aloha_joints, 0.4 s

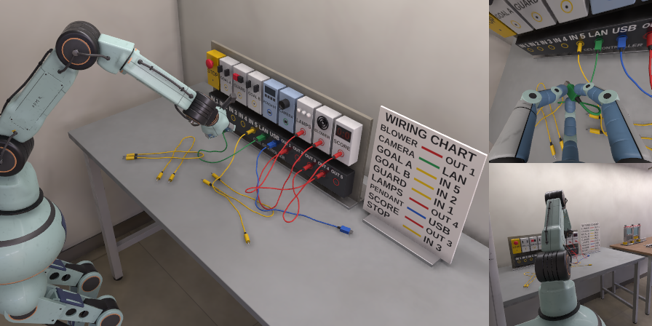R joints 29 27 94 66 53 41, 580 -133 170, 55 47 -69, -18 -74 -64, 14, tips 0 -14 147, 14 7 147, -14 7 147. Torso joints 230. Base. Camera -138 -1333 1044, 45 67 -59, 83 -56 -1
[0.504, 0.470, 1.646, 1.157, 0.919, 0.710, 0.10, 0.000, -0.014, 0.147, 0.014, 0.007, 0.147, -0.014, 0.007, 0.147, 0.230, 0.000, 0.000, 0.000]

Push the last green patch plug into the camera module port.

[0.521, 0.477, 1.663, 1.339, 0.808, 0.796, 0.00, 0.000, -0.014, 0.147, -0.007, 0.004, 0.137, 0.007, 0.005, 0.137, 0.230, 0.000, 0.000, 0.000]
